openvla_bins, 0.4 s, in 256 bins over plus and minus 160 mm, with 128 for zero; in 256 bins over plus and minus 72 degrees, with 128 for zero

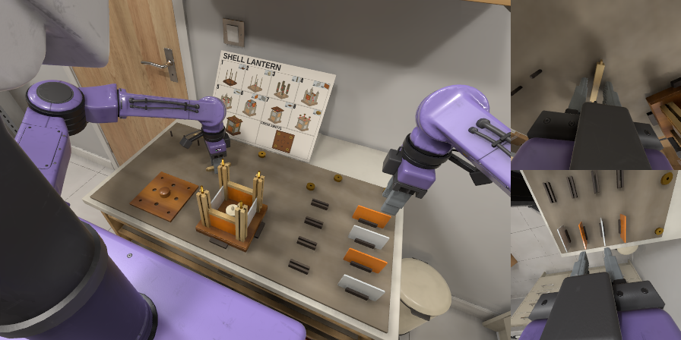R 279 64 528, -3 70 71, 40 -64 65, 32. L -128 -15 854, -3 70 71, 36 67 -65, 32. Base. Camera 626, 3 -70 -71

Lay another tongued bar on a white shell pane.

128 128 128 128 128 128 86 128 128 128 128 128 128 0 128 128 128
